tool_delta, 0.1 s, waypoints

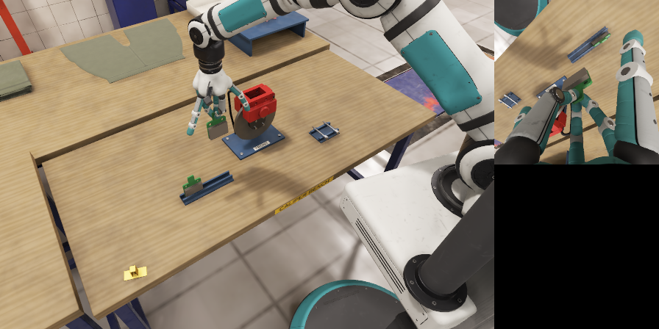R -102 611 759, 0 100 0, -56 0 83, 1, tips 0 -7 146, 100 -33 140, 6 8 148, -6 8 148, -90 -29 145. Base. Camera 892, -1 74 67, 100 2 0

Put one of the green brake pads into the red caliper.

R454523446500500500513t500524482i500500500m486481484r514481484l500500500
